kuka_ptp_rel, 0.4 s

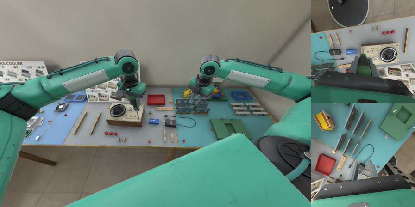R joints 78 79 -74 128 90 -94 -61, 424 -373 188, -1 0 -100, -94 -34 0, 30. L joints 88 12 -80 104 91 -101 -129, 479 -50 232, -1 1 -100, 64 76 1, 29. Torso joints 628. Base. Head -20 49. Camera 128 -29 615, 62 -23 -75, -34 -94 0

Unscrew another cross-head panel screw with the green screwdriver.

L: PTP_REL {A1 0.04, A2 0.00, A3 -0.10, A4 -0.14, A5 0.07, A6 -0.06, A7 -3.14}
L: GRIP(0.0)
